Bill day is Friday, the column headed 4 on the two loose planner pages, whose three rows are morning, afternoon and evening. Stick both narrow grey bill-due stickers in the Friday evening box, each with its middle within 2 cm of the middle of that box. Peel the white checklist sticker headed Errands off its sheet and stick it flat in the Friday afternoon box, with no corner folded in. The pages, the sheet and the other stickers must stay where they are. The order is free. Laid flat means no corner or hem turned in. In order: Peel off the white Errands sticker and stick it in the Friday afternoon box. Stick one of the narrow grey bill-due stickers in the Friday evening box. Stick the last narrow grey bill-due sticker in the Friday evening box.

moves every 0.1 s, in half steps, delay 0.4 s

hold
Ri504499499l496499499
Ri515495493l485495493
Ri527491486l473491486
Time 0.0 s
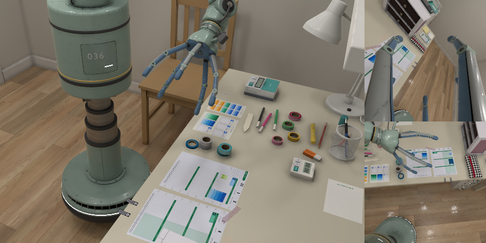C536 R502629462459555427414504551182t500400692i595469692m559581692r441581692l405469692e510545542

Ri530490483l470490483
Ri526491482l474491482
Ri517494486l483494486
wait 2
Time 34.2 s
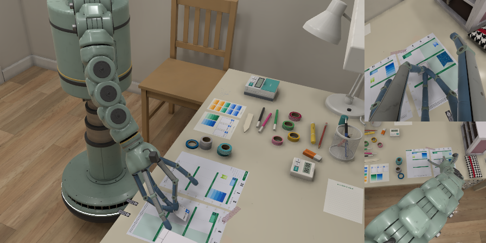C536 R501692417555575464424563516000t500496693i603467690m503504693r495507693l397467689e447590474

R498516499
R497530498
R493534500501502503500
R492526502501502506500
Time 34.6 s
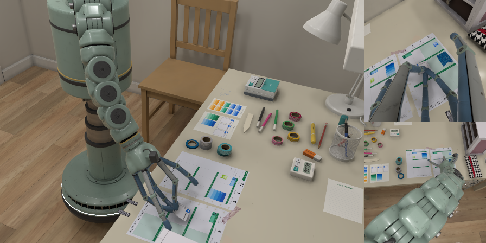C536 R501692417555575464424563516000t500496693i603467690m503504693r495507693l397467689e447590474

R499512502501502506500t500510495i509497495m495493496r507490495l491497496
R503502499t500501497i520494489m499499498r503497497l476492486
R503500499t500495499i533489478m503503499r499501498l473491483
Rt500499499i527491481m500500499r501498498l477493484
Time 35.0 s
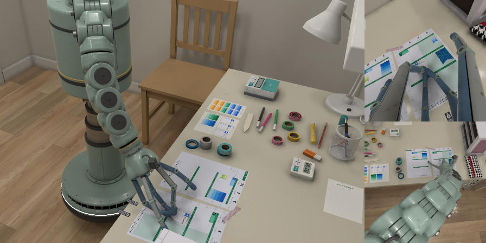C536 R500697417554576464423562517000t500496693i603467690m503504692r495507693l397467689e446595474

R498498499t500494500i515495488m504505500r498503500l486495489
R494496501t500496500i504499496m502503500r499501500l492497493
R494494501t500491500m505507500r496506500
R496494502t500498500i501500499m501502500r498502500
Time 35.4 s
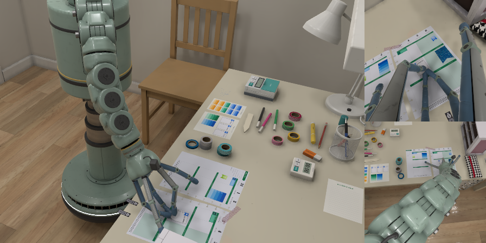C536 R500698417552577464422560518002t500493691i629458674m504505691r495507692l373459675e448595474

R493496503t500494500m504505500r496506500
R491496503t500496500m503504500
R493498503
hold
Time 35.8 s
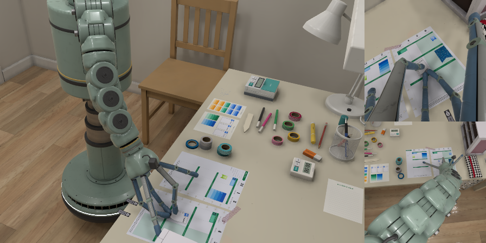C536 R499697417552577464422560518014t500486691i637455666m508511691r492511692l362455666e447594474

hold
hold
R506488502504498498500t500502500m499498500r501499500
R513478499509498497500t500504499i498500501m498497499r503497499l502501502
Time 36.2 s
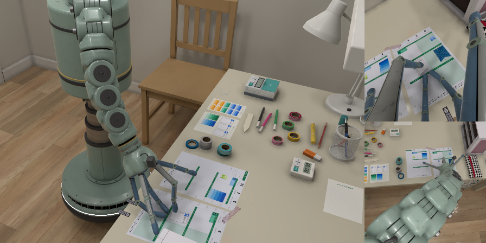C536 R498696417552577464422561518024t500482691i638455666m511515691r489515692l362455665e446593474

R522482495517496497500t500501500i500500499m499499500r501499500l500500501
R525498495524494496500i501500499
R517512497520496499500
R508516495513498499500l498499498
R504518501
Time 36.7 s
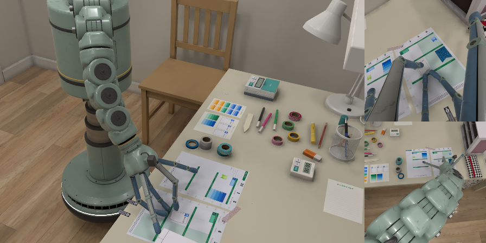C536 R499694418553578467423561519021t500484691i638455666m510514691r490514691l362455666e446591474

R501518498
R500512500l499500499
hold
hold
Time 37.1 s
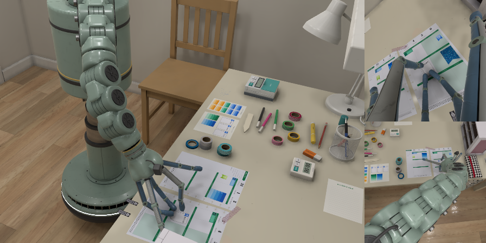C536 R503695418555581480423558525021t500483691i639455665m510514691r490513691l365456668e448598472

hold
R497482501l497499497
R489462502499502497500l497499497
R462464511497502493500
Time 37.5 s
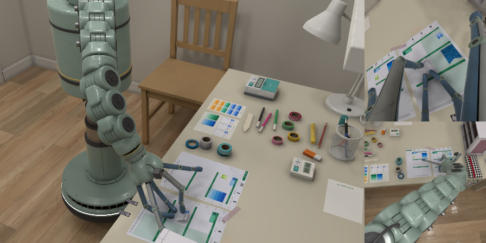C536 R503698418555581480423559525020t500483691i639455665m510513691r491513691l363455667e448601473

R430482526498502489500t500498500m501502500r499502500
R400498540498504484500
R383500543496504481500
R378504547496504481500
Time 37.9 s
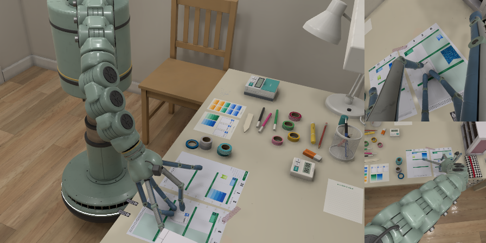C536 R503694418556580479424560526021t500483691i639455665m510514691r490513691l363456667e447596472

R385508544497502483500
R401518538497502486500
R422530528498500489500
R454540515500500493500
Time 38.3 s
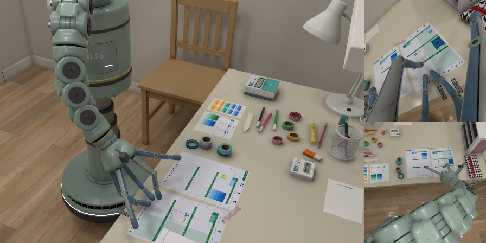C536 R484692425563573474432568526025t500481691i639455665m511515691r489515691l363456667e429590472

R484544506
R499530502
hold
hold
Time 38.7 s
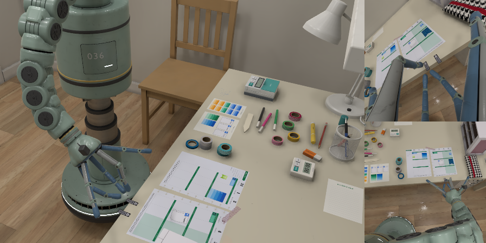C536 R463695432569565470440576525025t500481691i639455665m511515691r489515692l363456667e410595477

R500500500
hold
R507502497
R518500490
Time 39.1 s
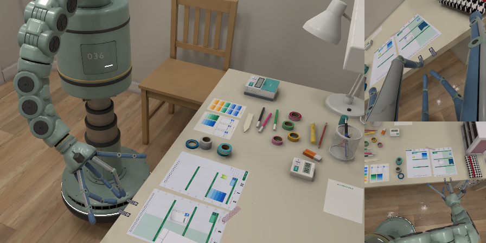C536 R461701433571564471441577526025t500481691i639455665m511515691r489515692l363456667e408602478

R528500487
R529500485500502500500
R522500488
R510500495
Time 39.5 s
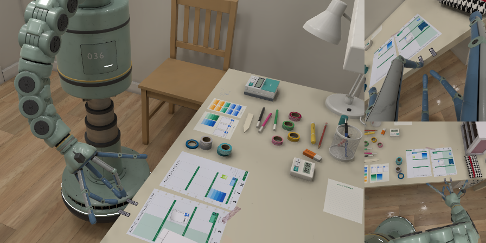C536 R463701433571564470441577526025t500481691i639455665m511515691r489515692l363456667e409602478

hold
hold
Rt500504500m497496500r503496500l498499498
hold
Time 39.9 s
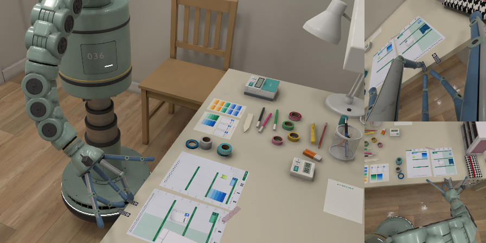C536 R468701430570564470441576526025t500481691i639455665m511515691r489515692l363456667e413603476

Rt500504500m497496500r503496500
Rt500504500m497496500r503496500
Rt500504500m497496500r503496500
Rt500504500m497496500r503496500
Rt500504500m497496500r503496500
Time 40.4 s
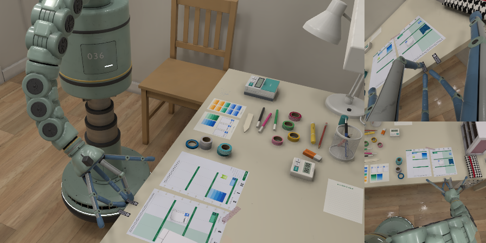C536 R468701430570564470441577526019t500484691i639455665m509513691r491512692l362455666e414603476

Rt500504500m497496500r503496500
Rt500504501m497496500r503495500
Rt500504500m496495499r504495499
Rt500505500m496494499r505494499
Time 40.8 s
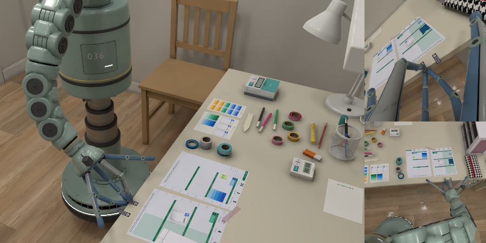C536 R468701430570564470441577526008t500489691i639455665m506508692r494508692l361455665e414603476

Rt500506500m495493499r505493499
hold
Rt500504498m496495497r504494497
Rt500510496i497501503m493490495r508489495l502501502
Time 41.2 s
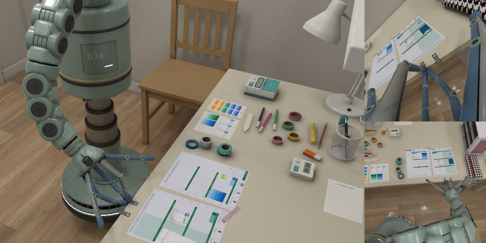C536 R468701430570564470441577526000t500494692i639455665m504505693r496505693l361455665e414603476

R501500498t500514493i492503507m490487493r510486492l506502506
R497492501t500516493i491503508m489485493r511485492l511504510
R493482503t500516493i491503507l511503509
R487476506i491503507r511485492l510503508
R481474507i491503507l507502506
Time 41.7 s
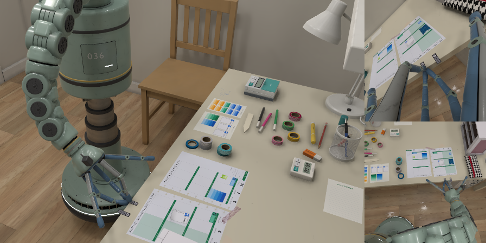C536 R468701430570564470441577526000t500495693i637455666m504506694r496505694l363455666e414603476

R487470506i491503506l508503505
R494468501i490503506l504501503
R499478502i490503506l499500499
Ri490503506
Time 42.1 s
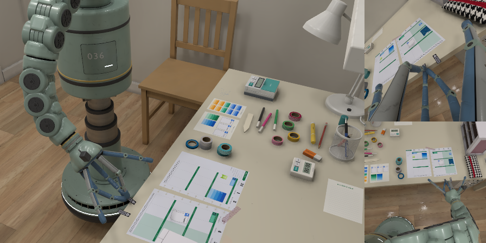C536 R466697431570564469441576526000t500496693i625459676m504505694r496505694l375460678e412599477

Ri490503505
Ri492503504l504501502
Ri494502502l506502504
Rl506502504
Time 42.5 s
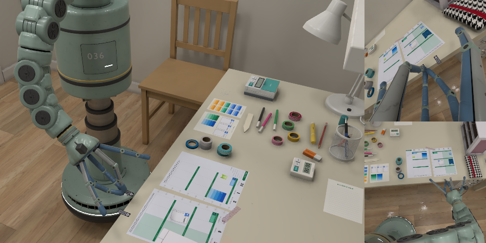C536 R464692432570564470441576526000t500496692i613463684m504505695r496505694l382462683e409593477

Rl505502503
R518500495502504504500l501500500
R543500490503508509500l501500500
R573500483507514514500l502501500
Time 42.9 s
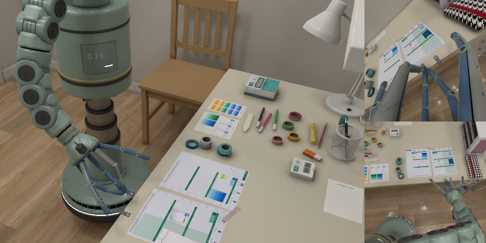C536 R464692431570564470441576526000t500496692i603467689m504505695r496505694l386463684e409593477

R590500480510518521500l504501502
R591506481512520522500l505501502
R581516481511518519500l506502502
R550522485509512515500l504501502
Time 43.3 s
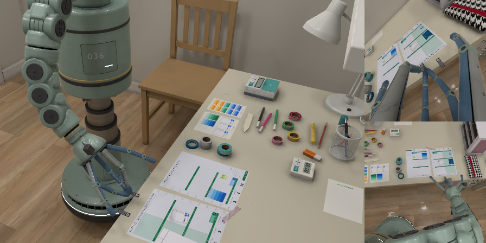C536 R470692430566568468439574530000t500496692i602467689m504505695r496505694l389464686e414592476

R521526490507506514500l503501501
R503520495508502517500
R504510498511500519500
R506502499513500520500
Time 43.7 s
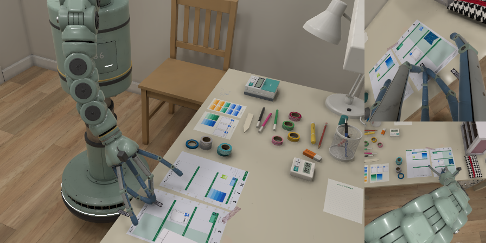C536 R487695425553578467435562543000t500496692i602467689m504505695r496505694l396466688e437586475

R505504496513500520500
R502506497513502520500
R498506499509502515500
R494508501
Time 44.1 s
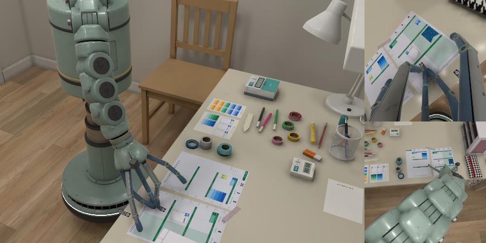C536 R488698425543586473428550548000t500496692i602467689m504505695r496505694l398467689e444587474

hold
R496508502499500502500
hold
hold
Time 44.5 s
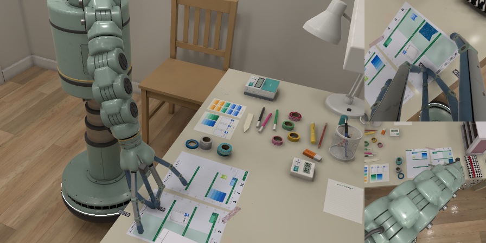C536 R488698425532592480423538551000t500497692i602467689m504505695r496505694l398467689e452586474

hold
hold
hold
R497510501502500501500
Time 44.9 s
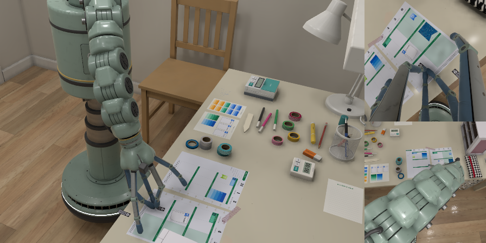C536 R488698425532593479423538551000t500497692i602467689m504505695r496505694l398467689e453586474

Rt500511495i507498497m492489493r509488493l493498497
R499512502502500501500t500503497i522493488m497496495r503495495l481494489
Rt500501499i529491483m498497497r502497497l470490481
R495508504t500495500i524492484m501502498r498502498l477492484
R494506506t500496501i516495487m500501498r499501498l485495489
R492504505t500490501m504506498r495506498l491497493
R494502506t500497500m502503500r498503500
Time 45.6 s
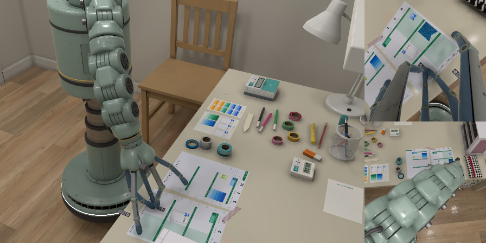C536 R488698424531593479423537551000t500496691i610464685m504505694r496505694l390464686e453586474

R491500506t500494500m504506501r496506501
R490500508t500496500m504506502r496506502
Rm505507501r495507501
hold
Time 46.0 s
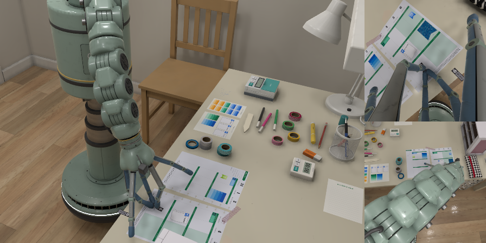C536 R487699425531593479423537551005t500491692i637456667m505507691r495507691l364456668e453586474

Rm504505501r496506501
hold
Rm503505502r497505502
R499500502
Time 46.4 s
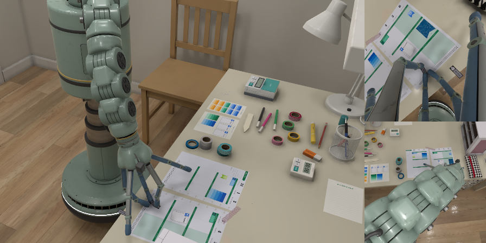C536 R486698426531593479423537551016t500484692i638455665m508511691r492511691l361455665e452585474

R500492500
R503490495501494503500t500502500m501502501r499502501
R509494489501484506500t500506498i497501502m497496498r503496498l502501502
R512500489502474508500t500510496i491503508m494492496r506492496l507502506
R514500485501468510500t500501500i501500499m497496500r503496500l500500499
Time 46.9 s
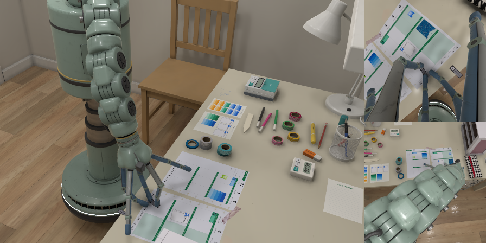C536 R486698426531593480423537551022t500484692i638455665m510514691r489514691l361455665e452585474

R513502487501468510500t500499502l498499498
R513502487501470510500m500500502r500500502
R508500491500478507500t500501500i502499499m499499500r501499500l499500499
R503502495499490502500t500507497i496501504m496495498r504495498l505502505
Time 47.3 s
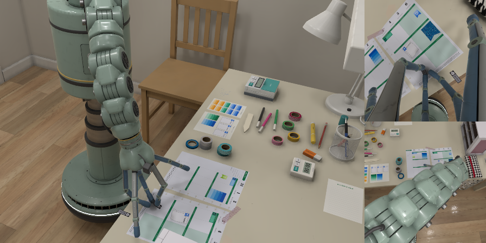C536 R487697424529595485415533541011t500492689i633457670m508511689r492511689l366456669e453586473

Rt500500499i500500501m499499500r501499500l500500499
Rt500498501l499500499
R500500500500500500500i502499498
hold
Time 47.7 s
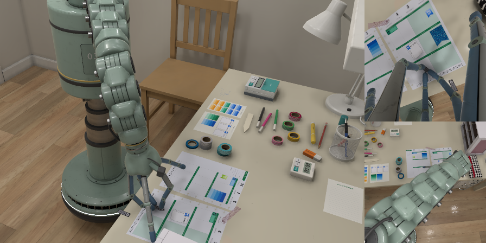C536 R490697423525596491406526524012t500489691i639455665m507510691r493510691l362455666e456594473

hold
Ri502499498
Rt500498500m501502500r499502500
hold
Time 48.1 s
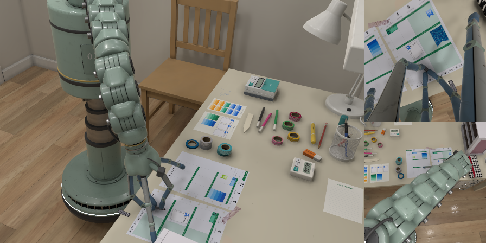C536 R489697422525596491407527523010t500489691i637455667m507509691r493509691l362455665e456595473

R501498503t500498500
R498496503499500494500t500497500m502503500r498503500
R492496505498500489500
R489496502
hold
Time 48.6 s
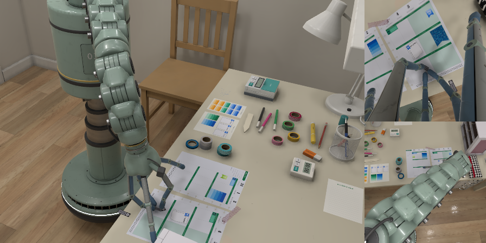C536 R489697422525596491407527523013t500487692i638455666m507510691r493510691l362455665e456595473

hold
hold
R483486501499500494500t500498500m501502500r499502500
R462474504497502486500
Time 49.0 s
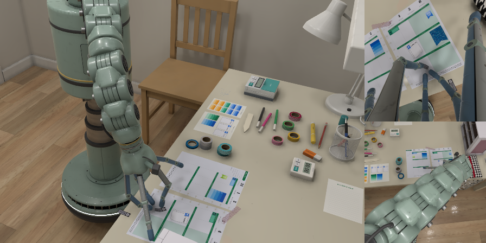C536 R488696423530595489408532523019t500484692i639455665m509513691r491513691l362455665e452591472

R432476506493508471500t500498500
R413490505490512457500
R392500501488514452500
R391508498488514449500e351560515
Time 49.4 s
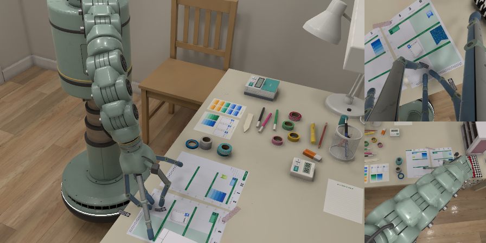C536 R488696423531594489408533523020t500484692i639455665m510513691r490513691l362455665e451589471

R407522499488512456500
R429534499490508467500
R457542500496504481500
R484542499
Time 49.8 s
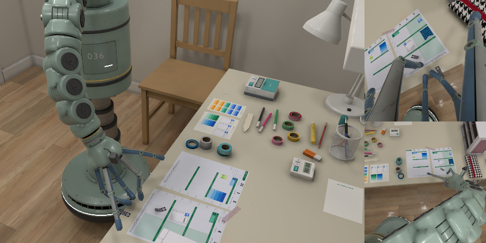C536 R472692424553582479422557526024t500482692i639455665m511515691r489515691l362455665e425585470

R501528503
R502510501498500499500
hold
hold
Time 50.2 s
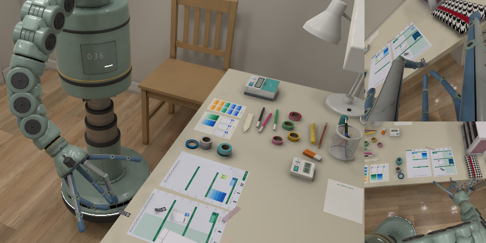C536 R457697423569566470440575527024t500482692i639455665m511515691r489515691l362455665e407601475

hold
hold
R500500500e500498500
Re501498498
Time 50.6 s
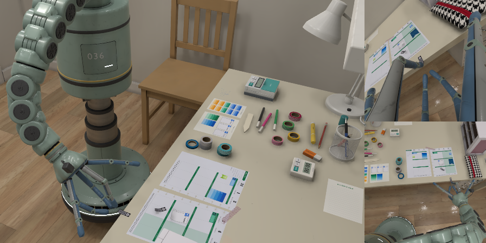C536 R457700423570565470441576526024t500482692i639455665m511515691r489515691l362455665e407606476

Re499498497
Re498496496
Re493494496
R500496500e493494496
Re495496497
